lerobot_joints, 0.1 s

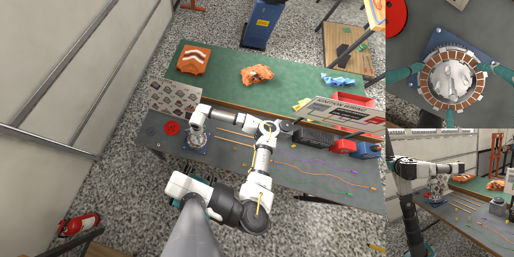R joints 81 6 -99 97 -101 82 -5, 355 137 87, 1 -1 -100, 14 -99 1, 115, tips 0 -63 199, 55 33 199, -56 33 199. Torso joints 475. Base. Camera 30 20 1115, 34 15 -93, 41 -91 0
{"j1.pos": 81.1, "j2.pos": 5.5, "j3.pos": -99.2, "j4.pos": 96.9, "j5.pos": -100.9, "j6.pos": 81.7, "j7.pos": -4.7, "grip.pos": 66, "thumb_x.pos": 0.0, "thumb_y.pos": -63.1, "thumb_z.pos": 198.9, "index_x.pos": 54.9, "index_y.pos": 32.8, "index_z.pos": 199.3, "middle_x.pos": -56.1, "middle_y.pos": 33.4, "middle_z.pos": 199.1, "t1.pos": 474.8, "forward.pos": 0.0, "left.pos": 0.0, "turn_left.pos": 0.0}

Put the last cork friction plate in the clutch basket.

{"j1.pos": 80.2, "j2.pos": 5.3, "j3.pos": -100.0, "j4.pos": 96.3, "j5.pos": -101.9, "j6.pos": 81.0, "j7.pos": -4.8, "grip.pos": 58, "thumb_x.pos": 0.0, "thumb_y.pos": -39.4, "thumb_z.pos": 198.0, "index_x.pos": 25.8, "index_y.pos": 14.7, "index_z.pos": 197.3, "middle_x.pos": -27.1, "middle_y.pos": 15.4, "middle_z.pos": 197.1, "t1.pos": 474.8, "forward.pos": 0.0, "left.pos": -0.1, "turn_left.pos": 0.0}
